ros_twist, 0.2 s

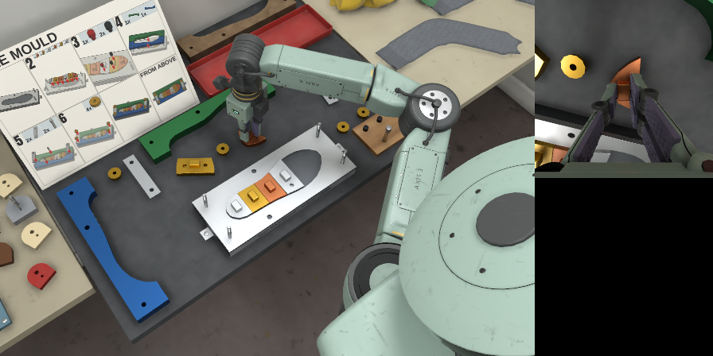R 723 -87 35, 0 0 -100, 32 -95 0, 16. Base. Camera 143 312 1038, 39 -31 -87, -60 -80 2

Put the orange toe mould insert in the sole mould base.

twist: {linear: {x: 0.000, y: 0.000, z: 0.040}, angular: {x: 0.00, y: 0.00, z: 0.00}}
gripper: {position: 0.007}
cmd_vel: {linear: {x: 0.000, y: 0.000}, angular: {z: 0.00}}
